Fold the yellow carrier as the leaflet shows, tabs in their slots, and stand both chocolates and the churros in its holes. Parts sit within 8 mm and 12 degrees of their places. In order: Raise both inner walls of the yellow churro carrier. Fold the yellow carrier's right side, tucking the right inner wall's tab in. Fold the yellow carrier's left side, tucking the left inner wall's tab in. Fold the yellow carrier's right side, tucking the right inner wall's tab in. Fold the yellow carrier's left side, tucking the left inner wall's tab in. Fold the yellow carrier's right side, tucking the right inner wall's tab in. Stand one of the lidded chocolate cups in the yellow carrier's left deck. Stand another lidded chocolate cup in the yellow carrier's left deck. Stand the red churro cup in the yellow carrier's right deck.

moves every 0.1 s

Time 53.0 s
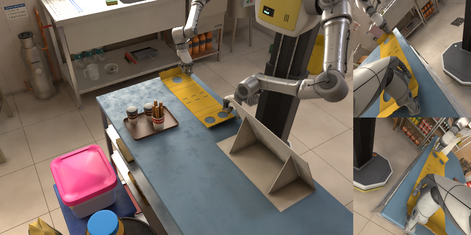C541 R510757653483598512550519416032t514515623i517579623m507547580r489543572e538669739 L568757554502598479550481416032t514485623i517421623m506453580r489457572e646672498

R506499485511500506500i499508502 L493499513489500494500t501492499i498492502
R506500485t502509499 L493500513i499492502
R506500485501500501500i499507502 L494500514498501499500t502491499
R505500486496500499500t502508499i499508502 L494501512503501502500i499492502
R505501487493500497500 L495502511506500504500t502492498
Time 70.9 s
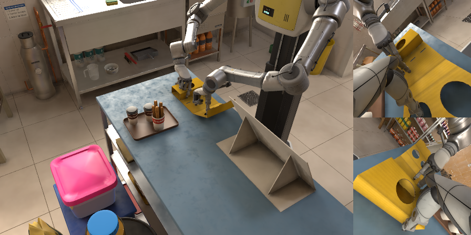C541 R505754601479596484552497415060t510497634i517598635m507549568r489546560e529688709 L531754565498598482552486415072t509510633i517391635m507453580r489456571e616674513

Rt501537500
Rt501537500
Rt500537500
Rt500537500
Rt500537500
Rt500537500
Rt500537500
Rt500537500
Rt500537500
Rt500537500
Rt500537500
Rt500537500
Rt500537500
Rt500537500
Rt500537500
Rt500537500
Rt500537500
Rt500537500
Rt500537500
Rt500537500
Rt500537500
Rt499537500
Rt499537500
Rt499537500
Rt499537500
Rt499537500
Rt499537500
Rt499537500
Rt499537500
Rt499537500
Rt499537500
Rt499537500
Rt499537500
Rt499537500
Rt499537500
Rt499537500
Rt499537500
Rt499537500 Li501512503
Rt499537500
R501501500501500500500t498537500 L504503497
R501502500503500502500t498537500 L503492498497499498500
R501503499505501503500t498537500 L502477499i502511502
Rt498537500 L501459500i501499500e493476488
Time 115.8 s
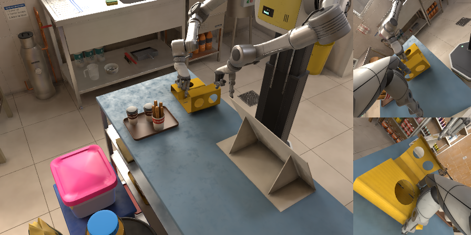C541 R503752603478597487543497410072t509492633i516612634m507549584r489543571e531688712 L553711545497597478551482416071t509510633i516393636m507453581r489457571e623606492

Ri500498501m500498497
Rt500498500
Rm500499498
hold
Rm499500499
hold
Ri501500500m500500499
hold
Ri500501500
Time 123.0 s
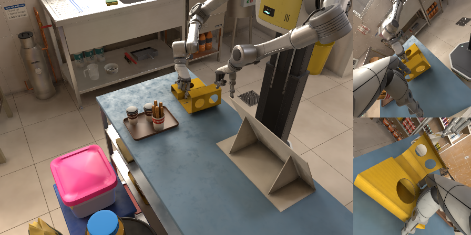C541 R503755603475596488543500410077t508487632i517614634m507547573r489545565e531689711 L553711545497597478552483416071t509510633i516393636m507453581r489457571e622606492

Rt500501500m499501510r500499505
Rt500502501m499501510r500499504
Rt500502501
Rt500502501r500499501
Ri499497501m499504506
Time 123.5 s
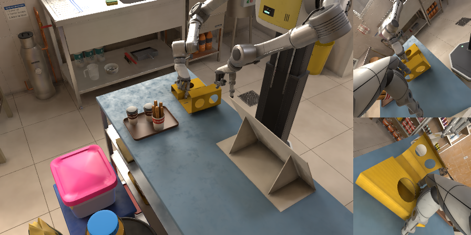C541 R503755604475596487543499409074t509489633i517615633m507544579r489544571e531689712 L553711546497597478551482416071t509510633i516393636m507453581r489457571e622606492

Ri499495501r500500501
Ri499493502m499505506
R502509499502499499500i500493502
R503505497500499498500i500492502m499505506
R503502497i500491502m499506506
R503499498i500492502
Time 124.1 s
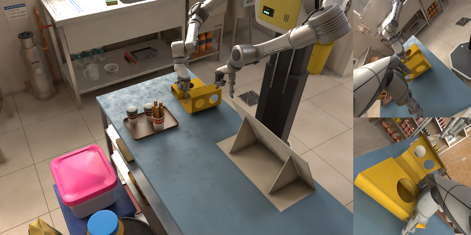C541 R503755603478596485543496410073t509488632i516607635m506547580r489544572e531689712 L553711545497597478551482416071t509510633i516393636m507453581r489457571e622606492

R503497499502499500500t500502501i500493502
R503495500i500493502
Rt500504501i500493501m500502504
R501497500m500501502
Rt500505501i500494501m500500501
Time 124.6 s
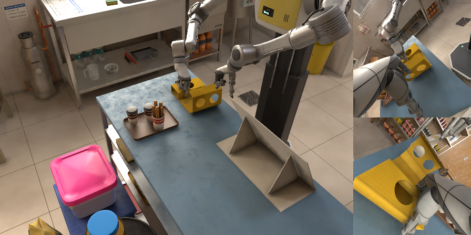C541 R504753603478597487544498410072t509488632i517601636m506551586r489544572e530688712 L553711545497597478551482416071t509510633i516393636m507453581r489457571e623606492

Rm500499498
Rt500504501m501498498
Rm501498497
Rm501497496
hold
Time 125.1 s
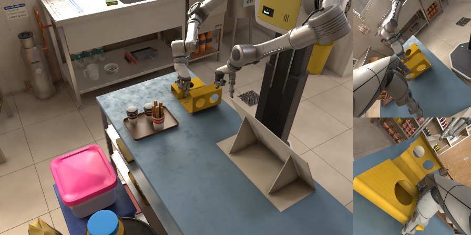C541 R504753603478597487544498410069t509489632i517601637m507549582r489544572e530688712 L553711545497597478551482416071t509510633i516393636m507453581r489457571e623606492

Ri500497501
Rt501504501
Rt501505501i501497501
Ri501497500
Rt501506501
Rt501504501i500498500
Rt500502500
hold
Ri499498501
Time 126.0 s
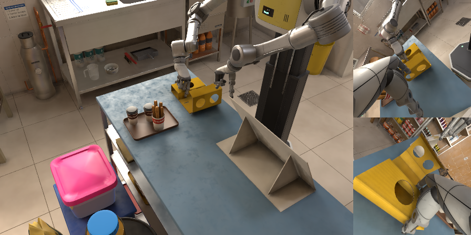C541 R504753603478597487544498410065t509493633i517602636m507547581r489544572e530688712 L553711545497597478551482416071t509510633i516393636m507453581r489457571e623606492

Rt500502501
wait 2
Ri500497500
Ri500498500
Ri500499500
hold
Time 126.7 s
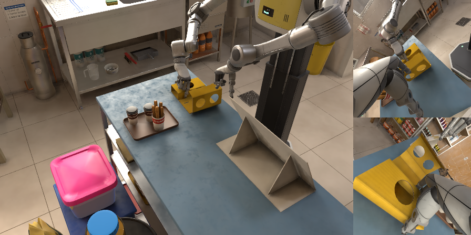C541 R504753603478597487544498410067t509492633i516604636m507547581r489544572e530688712 L553711545497597478551482416071t509510633i516393636m507453581r489457571e623606492

Rt500502500
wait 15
Rt500497500i500509497
Ri500511497
Rt500497500i500510497
Rt500499500i500502500
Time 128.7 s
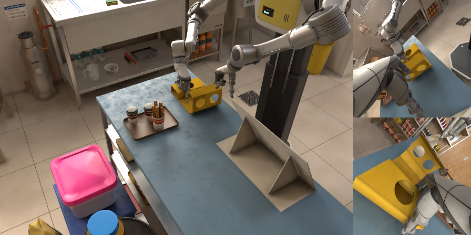C541 R504753603478597487544498410075t509489633i516615633m507547581r489544572e530688712 L553711545497597478551482416071t509510633i516393636m507453581r489457571e623606492

Ri500498501
hold
hold
Rt500501500
hold
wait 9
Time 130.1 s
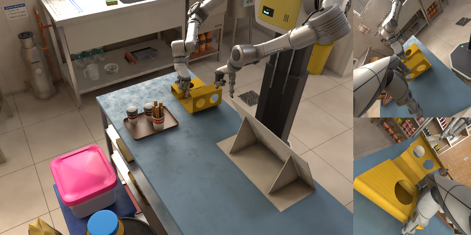C541 R504753603478597487544498410073t509490633i516613634m507547581r489544572e530688712 L553711545497597478551482416071t509510633i516393636m507453581r489457571e623606492

R502502500500499500500 L498502504502496502500
R502505499500498500500 L493504507505492504500
R502506498 L491506508506490506500
R502505499 L491507509506490506500
R502505500500499500500t500501501 L493511516509490507500
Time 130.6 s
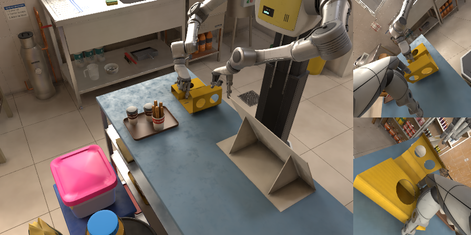C541 R504755602478596486546497411075t509488632i516613634m507547579r489544572e530688711 L549714550493599485564493423071t509510633i516393636m507453581r489457571e627619489

Rm499500501 L494515523512489508500
Rt500503501 L496517519512490507500
L498516511511493506500
Rt501506502 L500515507510495506500
Rm500500502 L501516506510496506500
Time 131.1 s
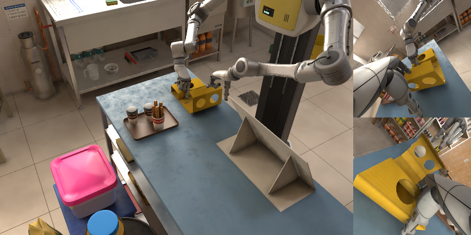C541 R504755602478596485546497411076t508487632i516613634m507547579r489544572e530688711 L546721557484599501573512433071t509510633i516393636m507453581r489457571e637644489

Rt501506501 L500519506512497506500
Rt501507502 L498522508514498507500
L490525520515500509500
Rt501505501 L483526532514503509500
Rt501506501 L480527534511507509500i500495498
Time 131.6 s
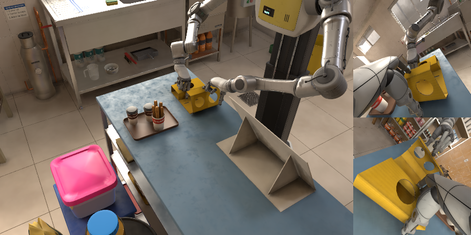C541 R504755602478596485546497411074t509489632i516613634m507547580r489544572e530688711 L542733566473593524570536439071t509510633i516392636m507453581r489457571e642665495

Rt501505501 L481527528508509509500i500494498
Rm499500502 L484524520502511508500i500493498
Rm499500503 L486520515496512505500i500494498
L487516512489512501500
Rm500500503 L487515512485511497500i500501500
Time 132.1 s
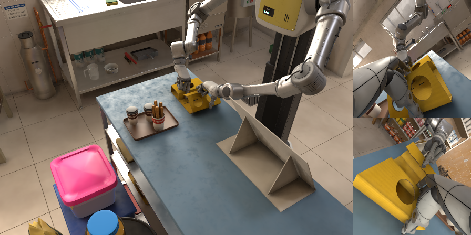C541 R504755602478596485546497411072t509491632i516613634m506547580r489544572e530688711 L533745577470591527552540425081t508517631i516385633m507453581r489457571e625666502

R502505500501500500500 L487514514483509494500t501493503i500502501
L489513513482506493500t501491503
L493514511482505492500t501491503m499500499
L495515508483505492500t501491503
L497514504486504494500t501491503
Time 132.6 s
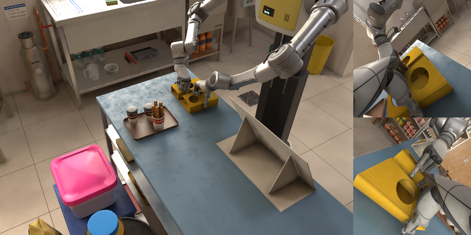C541 R504755602478596485546497411070t509491632i519607636m507546580r489544572e530688711 L529751581483599501547509412077t508514632i516387634m506453579r489457571e602652511

L499514502491502496500t501490503m500499500
Ri497508497 L500512501t501489503
Ri496511496 Lt501488504i500502501m500499501
Ri496513495 Lt502488503
Ri495514495m500502504 Li501503501m500499502
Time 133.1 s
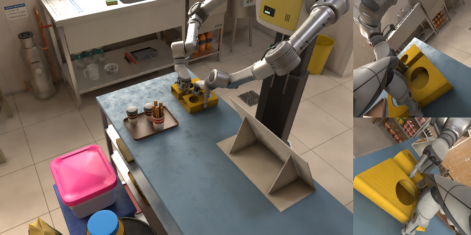C541 R504755602478597487545498411070t509489632i519605637m507545579r489544572e530688710 L529752581484599498546506411080t508516630i516387634m507453579r489457571e598650513

R501505501i495515494m500503504 Lt502485505
Ri494516494 Lt502485505m500499502
Ri493517493 L499512502498500497500t502484506i500503501
Ri492517492 Lt502484505
Ri492519492m499502504 Lt502482505
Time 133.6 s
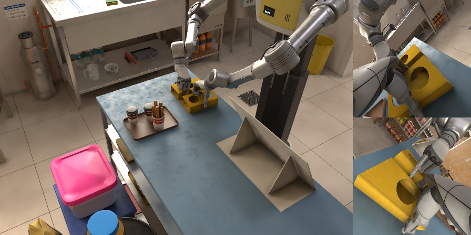C541 R504755603477596487546499411068t509491633i519605636m507547580r489544572e529688710 L529752581484599497546505411079t508516631i516387634m507453580r489457571e598650514

Ri491520491 L500512501i500504501m500498502
Ri491522490 Lt502483505
Lt502485505i501504501
Ri490519490m499501504 Lt502487505m500499502
Lt502488504
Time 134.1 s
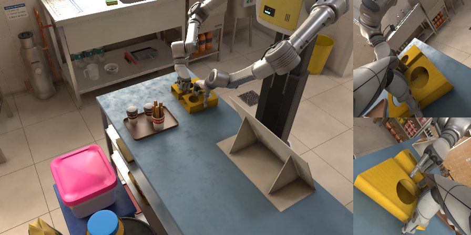C541 R504755603477596487546499411070t509492633i518608636m507547580r489544572e529688710 L529751581483599498546506411079t508516630i516388634m507453580r489457571e598650513

Ri489519490 Lt501490504
Ri489519489m499501504 Lt501492503
Ri488519489 Lt501493503
Ri488520489 Lt501495503
Lt501496502m500498503
Ri487520488 Lt500497501
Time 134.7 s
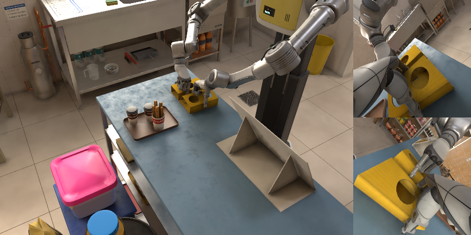C541 R504755603477597487546499411069t509492633i518608636m507547580r489544572e529688710 L528751581483598499546507411080t508518629i516389635m507454579r489457571e598650513

Rm499500504 Lm500497504
Ri486520488 Lt500498501i500501500
Ri486521487 Lt500498501m500496504
Li501500500
Ri485521487
Ri485521487
Ri484522486 Li501499499m499496505
Ri484522486m498501503
Li501498499
Ri483522486 Li501498499m500496506
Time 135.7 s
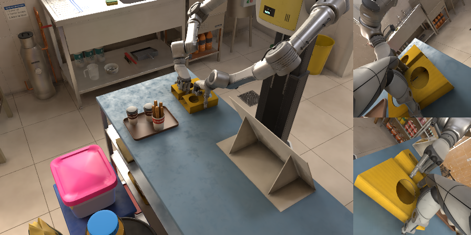C541 R504755603477597488546500411069t509492633i518608636m506547580r489544572e529688710 L528751581483598499546507411082t508519629i517388634m506454579r489457571e599651513

Lm500495506
Ri483523485 L501513500i500497499
Ri483523485
Ri483523485 Li500497499
Lt500486505i500509502m500499501
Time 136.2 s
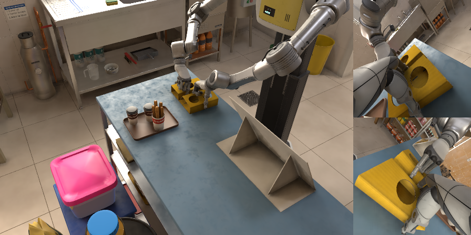C541 R504755603477597488547500412069t509492633i517608636m506547580r489544572e529688710 L529751580482598499545507411082t508518629i516385633m507453580r489457571e599651513

Ri483524484 Lt501485505i500510503m500500498r500500498
Lt501486505m500500497
Ri483524484 Lt501486505r500499498
Rm500500502 Lt501486505m500500498r500499498
Ri483524484 Lt501487504i500507502
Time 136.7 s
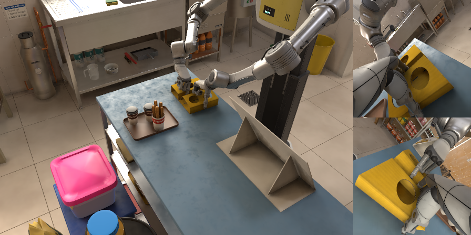C541 R504755603478597488547500412070t509492633i516609635m506547580r489544572e529688710 L529751581483599499545507411077t508515631i516389635m507453577r489456568e598650513

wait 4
Ri485525483
hold
hold
Ri485526483
Ri486526483
hold
Rm499499502
hold
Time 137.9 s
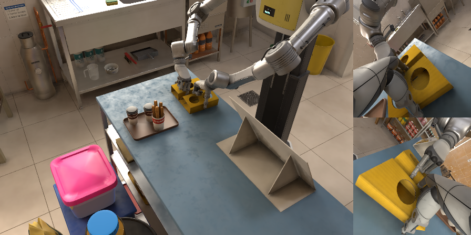C541 R504755603477597488547500412070t509492633i516609635m507547580r489544572e529688710 L529752581483599499545507411077t508514632i516389635m507453576r489456568e599650513

Ri486526483
Ri486527483
Ri487527483
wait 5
Ri488527483
Ri488527483
hold
hold
hold
hold
Ri488527483
hold
Ri489527483
hold
hold
hold
Rm500498501
hold
Ri489528483
hold
hold
R500503499m500499501 L501509500
R500500499i490528483 L501504499
R499498501 L501501499
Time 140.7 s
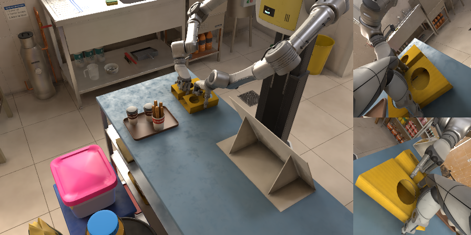C541 R504755603477597488547500412071t509492633i515612634m507547580r489544572e529688710 L529751580483599499545507411075t508513632i516389635m507453576r489456568e599649513

R498497503 L501500499
R499496503 L503501500
Rt500499500i493519487
Rt499497500i494515489m500499499 L503507501
Rt499496500i495513491 L503511501t499493502i500507502
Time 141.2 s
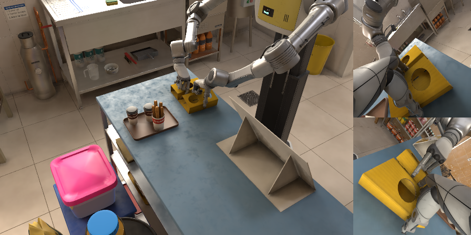C541 R503754604477597488546500411075t509492633i513620631m507546581r489544572e529687712 L528749580484599498546506411072t509510633i516390635m507453576r489456568e598647512

R502496498i496512492 L503514501t500492502i500506502
R502495498i497512492 L503516501
R502491498i497512492 L503516501
R502485498i497513492m499500500 L503516501
R501477499i497514492 L503516501
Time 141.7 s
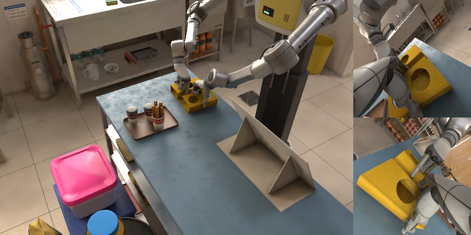C541 R503754604477597490546501411073t509490633i515613634m507546580r489544572e529687711 L528751581484599498546506411076t508513632i516388634m507454576r489456568e598649513

R502468499m500501500 L504515500
R503467502i500502499 Lt500488503i500506502
R502467502i504491504m501501500 Lt500486504i500507502
R500466504500500500500i504490505 Lt500485504i500508502m500500499r500500499
R497467508502500500500e490483507 L503503500t500484504i500509502
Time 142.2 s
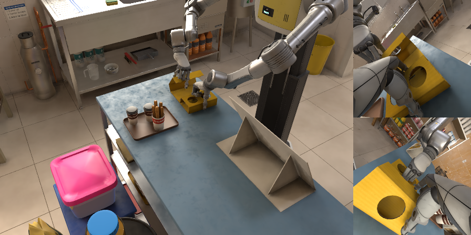C541 R503736604477596486546498411074t509490633i516613634m507547580r489544572e525680715 L528754581486599495546502411075t508513632i516391635m507453577r489456568e596649515

R492468518504500502500 Lt501481505i501511503m500500498
R487469528507500503500 Lt501481504r500500499
R488478526506500503500 Lt500481504
R494489513 Lt500482504i500514503
R499498503502500500500 Lt500483503i500516503m500500499r500500499
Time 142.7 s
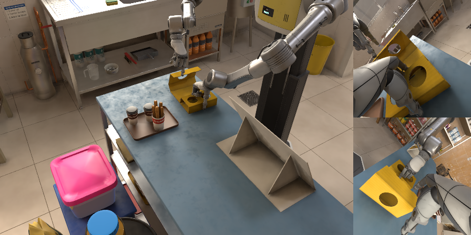C541 R498724614474596493546506411074t509490633i516613634m507547580r489544572e521668722 L528754581486599495546502411071t509509633i516391635m507453575r489456566e596649515

Lt500481503i500516503
Lt500478504i500515503m500500498
Lt500480504i500515503
Lt500491502i500508502m500500499
Lt500498501i500499500m500501505r500501503
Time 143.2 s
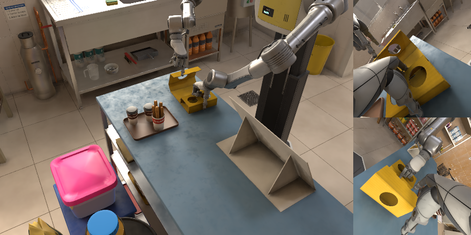C541 R498724614474596494546507411074t509490633i516613634m507547580r489544572e520668722 L528754581486599495546502411073t509511633i516391635m507452573r489456565e596649515

Lt501482504i501512503r500501504
Lt501467504i501528504m500500501r500500501
Lt502455503i502540503m500500497r500499497
Lt502457502r500500497
Lt501460502m500500497r500500497
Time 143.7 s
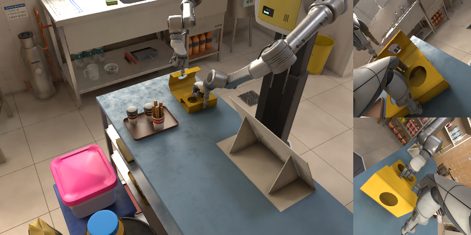C541 R498724614474596494546507411074t509490633i516613634m507547580r489544572e520668722 L528754581486599496546502411065t509505634i517394636m507453574r489456566e596649515

Lt501461502m500500497r500499497
Lt501462501m500500497r500499497
Lt501462501m500500497r500499497
Lt501464502i501534502
Lt500484502i500516502r500499500
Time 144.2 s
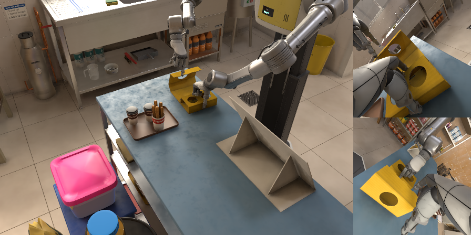C541 R498724614474596494546507411074t509490633i516613634m507547580r489544572e520668722 L528754581486599496546503411064t510504634i517395636m507453570r489455561e596649515

L503502499t500501500i500497499m500500504r500501504
Lt500485502i500511502m500500509r500502509
L503501500t501470501i501527502m500500505r500501505
Lt502459499i502540501m500499499r500499499
Lt502462499i502539501m500500497r500500497
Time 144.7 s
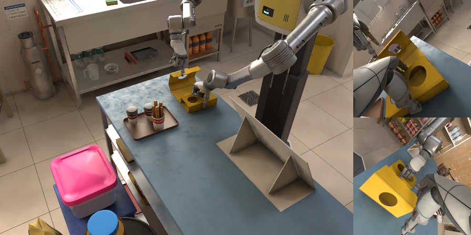C541 R498724614474596494546507411074t509490633i516613634m507547580r489544572e520668722 L528754581486599496546503411059t510501634i517398636m507453574r489455566e597649515

Lt501462499m500500497r500500497
Lt501463499m500500497r500499497
Lt501463499m500500497r500499497
Lt501463499m500500497r500499497
Lt501463499m500499497
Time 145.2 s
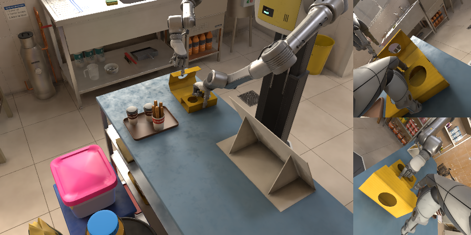C541 R498724614474596494546507411074t509490633i516613634m507547580r489544572e520668722 L528754581486599496546503411059t510500634i517398636m507453570r489455562e597650515

Lt501464499r499499498
L503502500498500499500t501464499m500499498
L503503500496499497500t501464499r500499499
L503505500495499497500t501464499
L503507499t501464499
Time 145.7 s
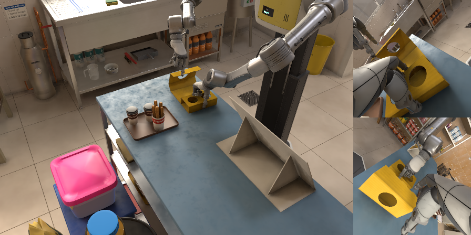C541 R498724614474596494546507411074t509490633i516613634m507547580r489544572e520668722 L528754581488599492546499411059t510500634i517398636m507452568r489453560e595648516

L504509498t501464499
L504511497t501464499
L504512497t501464499
Lt501464499
Lt501464499
Lt501464499
Lt501464499
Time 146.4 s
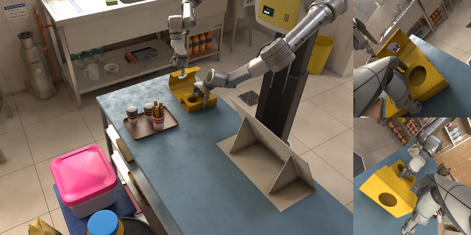C541 R498724614474596494546507411074t509490633i516613634m507547580r489544572e520668722 L528754581487599493546500411061t510501633i517397636m507452568r489453560e595648516

Lt501464499
Lt501467500i501531501
Lt500483501i500516502
Lt500501500i500501500
Li500499500
L504512496
Lt500499501i500500501
Lt500500501i500500501
Lt499503500i500498500m500500502r500501501
Li500499500m500503505r500502505
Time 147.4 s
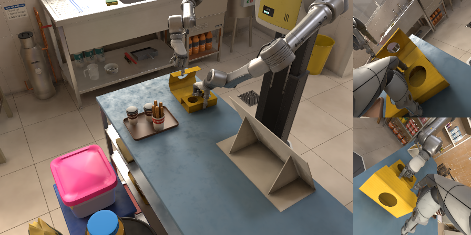C541 R498724614474596494546507411074t509490633i516613634m507547580r489544572e520668722 L528754581487599493546499411071t509508633i517389635m507453568r489454561e595649516

R501499499 Lt500501501i500499500m499501509r500501506
Li500499500m499500509r500501506
Lt500502500m499499510r500501506
Lt500502499i499502501m499495513
Lm499494514r500501503
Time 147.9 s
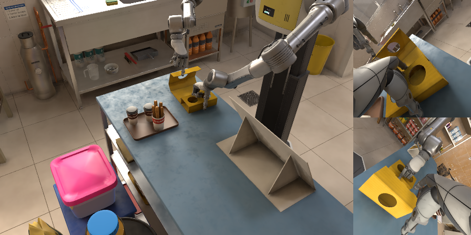C541 R498724614474596494546507411074t509490633i516613634m507547580r489544572e520668721 L529754580486599493547500411074t509510633i517385633m507457576r489456570e596649516

Li499504501
Lt500500501i499505502m499493510r500500501
Li499506502
Lm500493508
Li499507502
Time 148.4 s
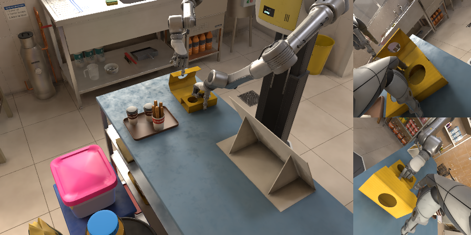C541 R498724614474596494546507411074t509490633i516613634m507547580r489544572e520668721 L529754580486599494546501411076t509512632i516385633m507454581r489456571e596650515

L502511501498500497500i499508503
L499507501501501499500t500498501
L498504502502501499500t500497501i500506502m499495507
L499501502i500506502m499496507
L501498501t500497501
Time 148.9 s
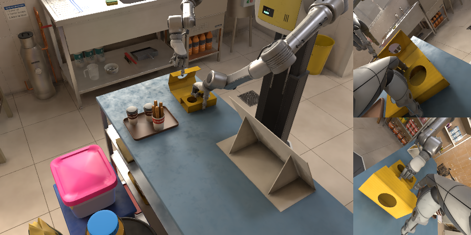C541 R498724614474596494546507411074t509490633i516613634m507547580r489544572e520668722 L527754581486599497545504411074t509511633i516389635m507450583r489456571e596649515

L502495500499500499500t500498501i500504501m499497506
L502495500
Lt500496501i500502500m500499502
L503498500i500499500m500503497
Lm500504495
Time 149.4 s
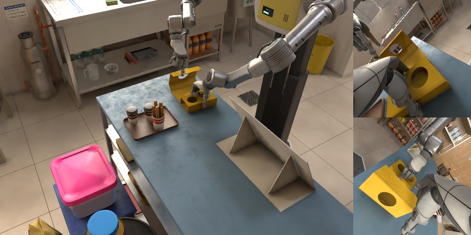C541 R498724614474596494546507411074t509490633i516613634m507547580r489544572e520668722 L528753581486599496545503411074t509511633i516392636m506450586r489456571e595648515

Lt500495502i500497499m500503495
Lm501503495
Li500498499
Li500498499
L501499500
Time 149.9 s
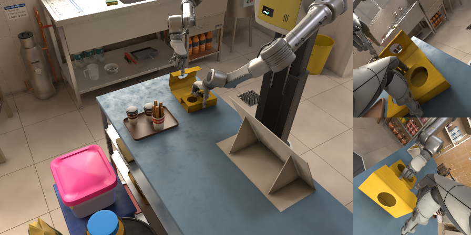C541 R498724614474596494546507411074t509490633i516613634m507547580r489544572e520668722 L528753581486599496545502411072t509510633i517390635m507453580r489456571e595647515

L501495501500501500500
L500490501500502500500i500497499
L500482501
L500476500
L501467500
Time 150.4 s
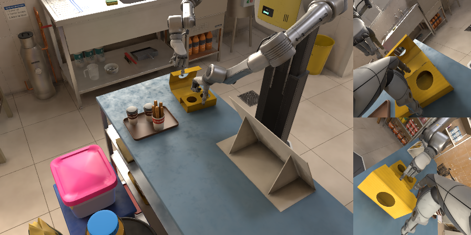C541 R498724614474596494546507411074t509490633i516613634m507547580r489544572e520668722 L527745581486599496544502410070t509507634i517389635m507453580r489456571e594641514

L502462498t500502499i500499499
L506462492499500499500t500503499
R501499501499500500500 L510467482498500498500
R500497504493501497500 L515472472496501498500
R499495508487502494500 L519475465495501497500
